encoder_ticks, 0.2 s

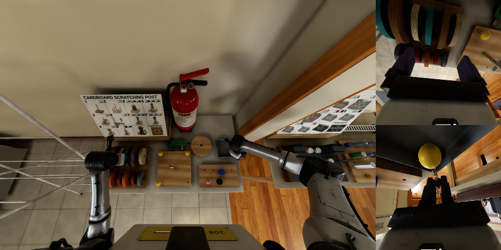R joints 37 46 -88 90 52 -85 7, 321 -337 33, -31 -36 -88, 74 -67 1, 14. L joints -19 16 12 131 20 -105 2, 287 347 189, 14 1 -99, 1 -100 0, 94. Torso joints 497. Base. Head 0 69. Camera 216 0 872, 36 0 -93, 0 -100 0
2467,2567,1052,3072,2637,1082,2132,14,1833,2227,2189,3536,2273,848,2070,94,497,0,0,2048,2049,2831

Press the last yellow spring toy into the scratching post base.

2453,2577,1070,3081,2622,1158,2125,0,1833,2227,2189,3537,2273,848,2070,94,497,0,0,2048,2049,2831
